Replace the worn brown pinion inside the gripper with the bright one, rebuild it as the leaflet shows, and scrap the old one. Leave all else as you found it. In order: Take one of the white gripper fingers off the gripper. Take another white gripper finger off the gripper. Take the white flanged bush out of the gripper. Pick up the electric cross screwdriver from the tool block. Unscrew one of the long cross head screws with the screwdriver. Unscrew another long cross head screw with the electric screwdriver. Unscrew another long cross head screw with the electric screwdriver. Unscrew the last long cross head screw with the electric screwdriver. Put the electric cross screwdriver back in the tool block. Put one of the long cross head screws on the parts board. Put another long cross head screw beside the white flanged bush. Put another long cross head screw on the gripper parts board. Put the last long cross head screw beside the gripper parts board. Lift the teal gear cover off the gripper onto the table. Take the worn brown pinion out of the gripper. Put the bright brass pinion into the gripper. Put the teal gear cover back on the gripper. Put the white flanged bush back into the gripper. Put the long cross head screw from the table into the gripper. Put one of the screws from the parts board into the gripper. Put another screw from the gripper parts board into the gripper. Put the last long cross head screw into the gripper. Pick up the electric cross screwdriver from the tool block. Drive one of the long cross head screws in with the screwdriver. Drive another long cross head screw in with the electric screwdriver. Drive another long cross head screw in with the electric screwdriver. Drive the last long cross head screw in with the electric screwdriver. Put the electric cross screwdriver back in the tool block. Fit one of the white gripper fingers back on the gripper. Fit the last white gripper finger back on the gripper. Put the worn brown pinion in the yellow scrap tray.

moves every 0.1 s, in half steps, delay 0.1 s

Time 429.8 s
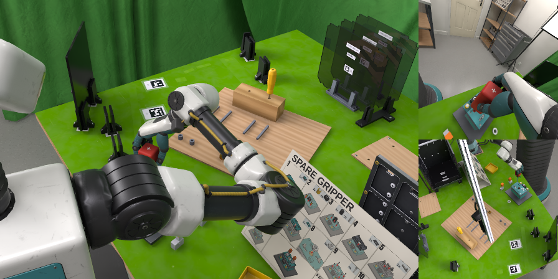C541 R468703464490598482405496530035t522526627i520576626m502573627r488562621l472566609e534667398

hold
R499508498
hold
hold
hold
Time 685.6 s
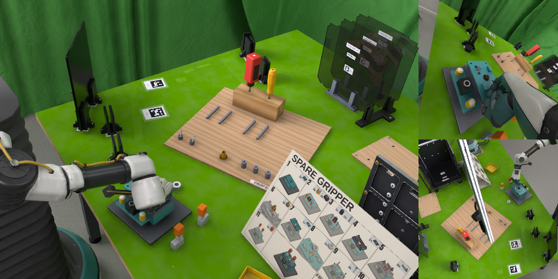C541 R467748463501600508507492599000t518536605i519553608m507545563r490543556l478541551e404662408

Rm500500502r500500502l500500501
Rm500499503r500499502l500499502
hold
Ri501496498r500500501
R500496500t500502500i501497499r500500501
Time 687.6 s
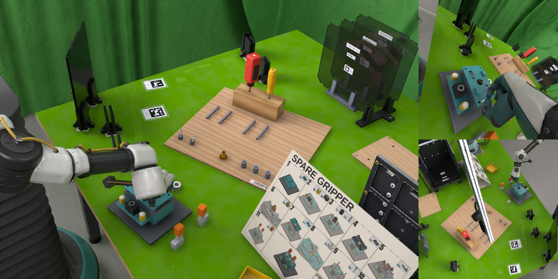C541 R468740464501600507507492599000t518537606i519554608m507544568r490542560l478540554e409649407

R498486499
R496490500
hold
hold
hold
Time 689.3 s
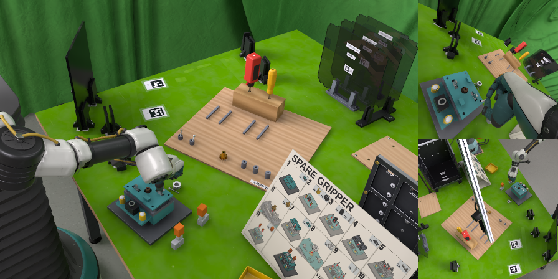C541 R475732472500600507523493597000t518537606i519554608m507544568r490542560l478540554e411648408

R553462555499534502500
R556462554499534502500
R555462556499534502500
R554466558499532502500
R554464558499532502500
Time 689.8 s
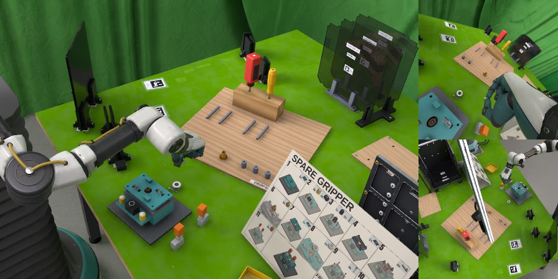C541 R489722486499600507550494586000t518536607i519553608m507544568r490541561l479540555e409674419

R557462557501534503500
R554464553499534502500
R552468552499532502500
R556474554499530502500
R562482555499530502500
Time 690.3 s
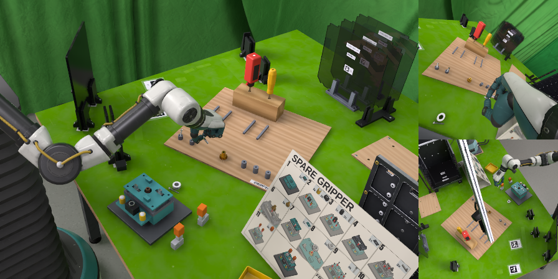C541 R503714500498600508573495569000t518536607i519553607m507544568r490541561l479540555e416688446

R564484556498530504500
R563486553498530504500
R561484552499530502500
R559484551498528499500t500503499
R557484548498528499500
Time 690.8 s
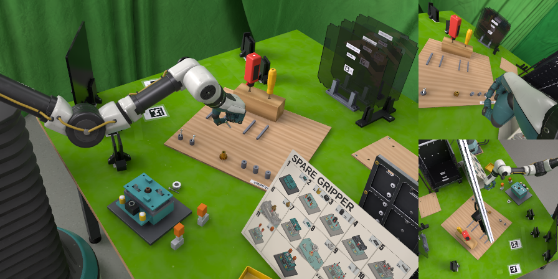C541 R520711515496600509588499547000t518536607i519553607m507544568r490541561l479540555e425683475

R553488546497526501500
R546490538499522502500
R536490531500518500500
R520494514
R505498503499504497500
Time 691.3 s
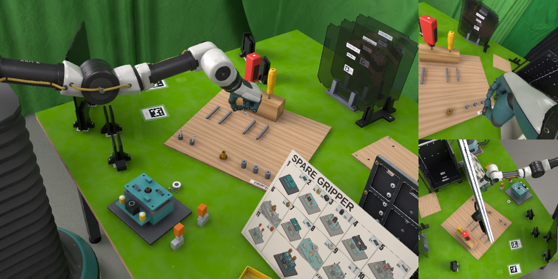C541 R532708526496599510595501530000t517536607i519553607m507544568r490541561l479540555e432664495

hold
hold
hold
hold
Rt501503498i500499500
R493496501
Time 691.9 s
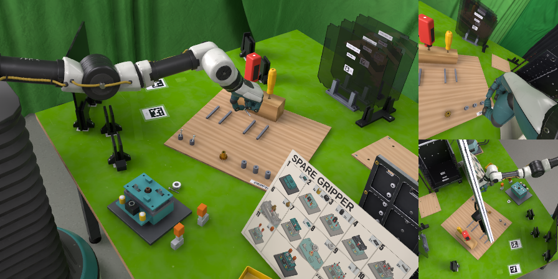C541 R533708525497600509596500529000t517536607i519553607m507544568r490541561l479540555e433661496

hold
hold
R494496499
R494502499
R495512497e502508501
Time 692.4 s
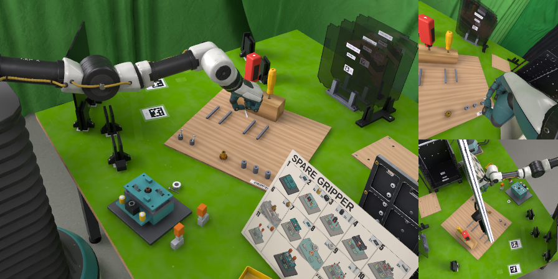C541 R533708526497600509596500529000t518537606i519553608m507544568r490541561l479540555e432662496

R495524497e503524499
R494538499e504538502
R496544500e504540502
R497536501500500500500e504538502
R496536500e504544500
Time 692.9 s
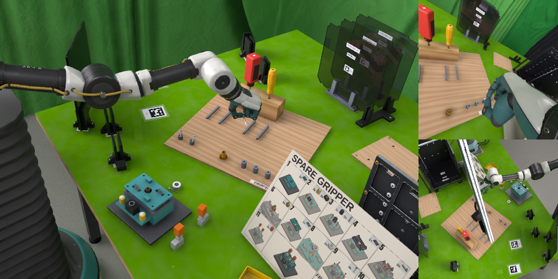C541 R532717525497600509596500529000t518537606i519553608m507544568r490541561l479540555e432669496

R496532500e504548500
R496536500e503550499
R496536498e504550500
R495538497e503552499
R496532500e504550500
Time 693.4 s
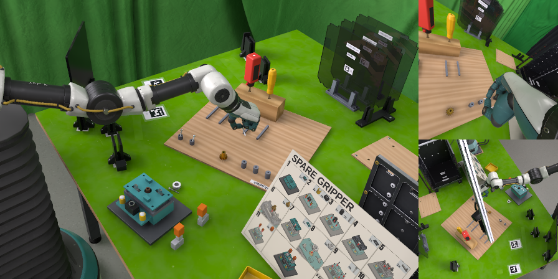C541 R532728525497600509596500529000t518537606i519553608m507544568r490541561l479540555e433682496

R496534500e504550500
R496534500e504550500
R496536500e504550500
R496532500e504548500
R496532500499500502500e505548498
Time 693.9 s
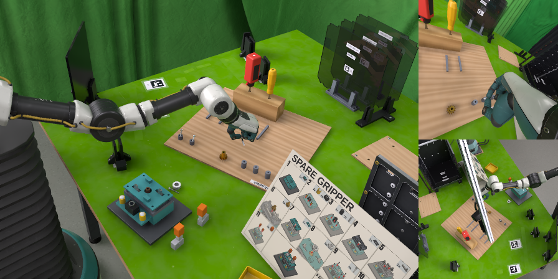C541 R532738525497600509596500529000t518537606i519553608m507544568r490541561l479540555e433697495

R496538500e505554498
R497540501500500500500e505560498
R497534501e504562495
R497522501e506558496
R496510500e506540496
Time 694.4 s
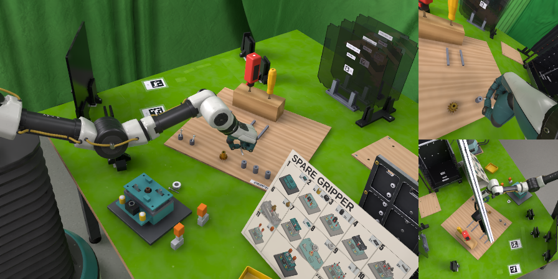C541 R532748525497600509596501529000t518537606i519553608m507544568r490541561l479540555e434712494

Re504514497
R498490499501500498500
hold
hold
hold
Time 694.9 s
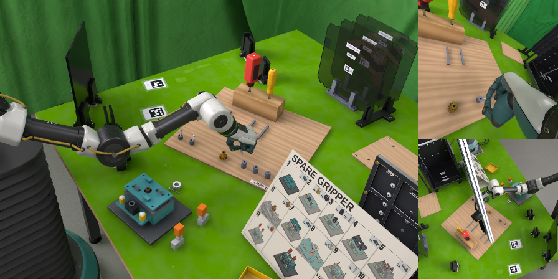C541 R532749525497600509596500529000t518537606i519553608m507544568r490541561l479540555e435717494

R500506500499500502500
R502510501498500504500
R505518504497500505500
R506522505498500508500
R506520505498500508500
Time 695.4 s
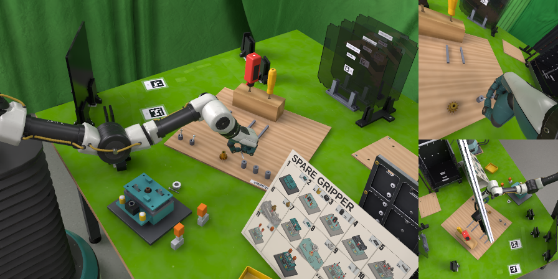C541 R533752526495600508596503529000t518537606i519553608m507544568r490541561l479540555e436715495

R503512504
R499504502499500502500
hold
hold
hold
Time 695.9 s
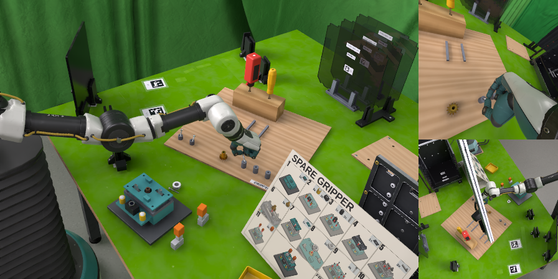C541 R535755526490599507595507529000t518537606i519553608m507544568r490541561l479540555e438707499

R493498501
R491500500
hold
R494500499
R496500498
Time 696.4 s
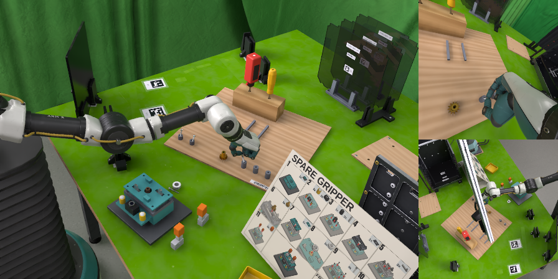C541 R534756526490599507596507529000t518537606i519553608m507544568r490541561l479540555e437709498

R498502499
R497502501
R496502500
R497502501
R499502502
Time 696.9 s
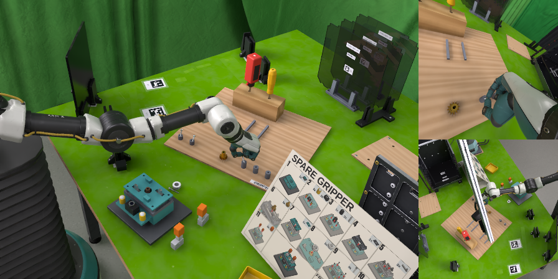C541 R535758526490599507595507529000t518537606i519553608m507544568r490541561l479540555e438708499

R499504502
R500508500
hold
R496498500
hold
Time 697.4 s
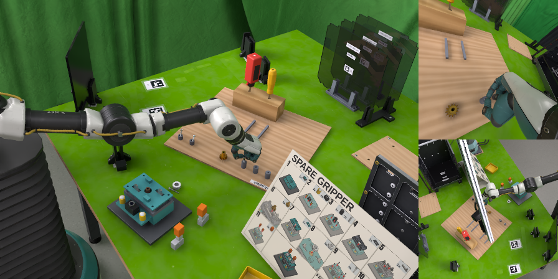C541 R536760527490599507596507529000t518537606i519554608m507544568r490541561l479540555e439703500

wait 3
R494494499
hold
Rt499502499
hold
hold
R492488498t500501500i500499500
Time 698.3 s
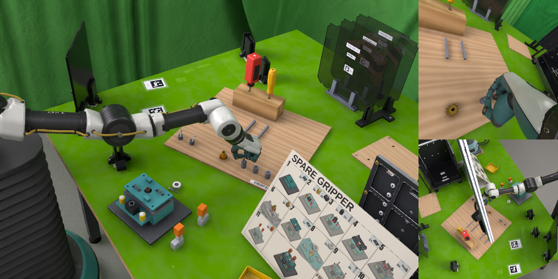C541 R536760527490599507596507529000t517537606i519554608m507544568r490541561l479540555e439704500

R490480497t501500500i500499500
R484474497t501498500i500502500
R480470495t501495500i500505500
R477468493t500491500i499512499m500500502r500500501l500500501
R475468492t500494501i498512499r500500502l500500502
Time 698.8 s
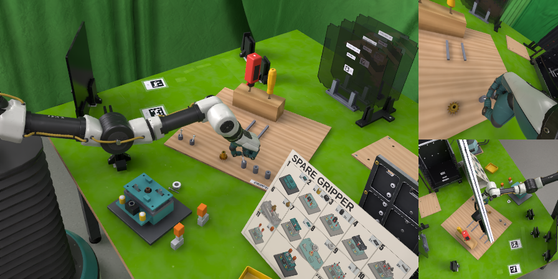C541 R534756526491599507596507529000t518535606i519555608m507544568r490541561l479540555e437710498

R474470494t500497500i498510499m500500504
R477472497m500500504r500500502l500500502
R481476497r500500502
R486482497r500500502
Ri500499500r500500502l500499501
